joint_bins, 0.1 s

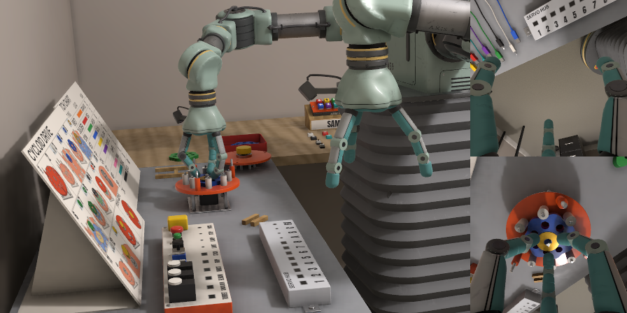R joints 92 19 -102 87 -116 94 38, 532 -64 78, 0 0 -100, -100 -2 0, 30, tips 0 -24 146, 20 11 146, -20 11 146. L joints 118 83 -106 104 -128 125 -113, 378 509 209, 0 0 -100, 0 -100 0, 142, tips 0 82 147, 71 -41 147, -71 -41 147. Torso joints 323. Base. Camera 780 1525 494, -19 -95 -23, -98 21 -6

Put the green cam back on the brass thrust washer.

132 132 129 132 130 131 127 65 128 128 128 128 128 128 128 128 128 128 128 128 128 128 128 128 255 128 128 128 128 128 128 128 128 128 128 128 128 128
